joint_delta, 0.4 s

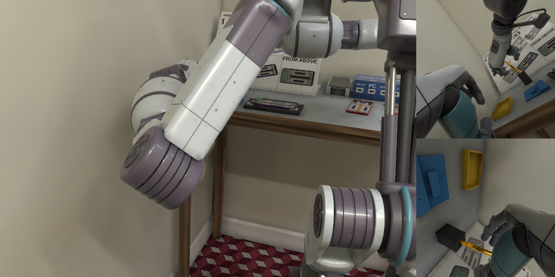R joints 93 -5 -94 89 7 -68 -2, 702 369 928, 88 -21 -42, 14 97 -19, 50, tips 21 23 153, 33 94 154, 9 94 155. L joints -16 23 34 129 60 -20 -26, 471 499 879, 68 7 -73, -73 4 -68, 15, tips 24 -33 133, 26 -83 135, 8 -54 93. Torso joints 468. Base. Camera -870 237 1254, 92 13 -37, 16 -99 3

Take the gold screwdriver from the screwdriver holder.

R503496499493511498491479t500512500i500488500m500488500 L500500500500500500500501t500500500i500500500m500500500 B500500500
